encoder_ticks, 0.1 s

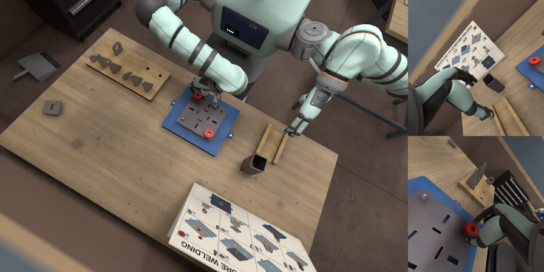R joints 121 26 -89 96 -127 145 -49, 427 -20 61, 0 0 -100, -12 -99 0, 16, tips 10 21 104, 15 61 106, 6 37 59. L joints 102 98 -46 128 130 -114 102, 449 276 242, 0 0 -100, -99 -13 0, 68, tips 13 1 104, 17 -79 105, 3 -80 105. Torso joints 141. Base. Camera 771 111 690, -32 -5 -95, -49 87 12
3424,2344,1033,3137,604,3703,1491,16,10,21,104,15,61,106,6,37,59,3209,3159,1530,3500,3523,754,3207,68,13,1,104,17,-79,105,3,-80,105,141,0,0,2048

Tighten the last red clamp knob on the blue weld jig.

3424,2345,1034,3136,604,3703,1491,1,16,25,103,12,57,105,5,37,58,3209,3159,1530,3500,3523,754,3207,68,13,1,104,17,-80,105,4,-80,105,141,0,0,2048
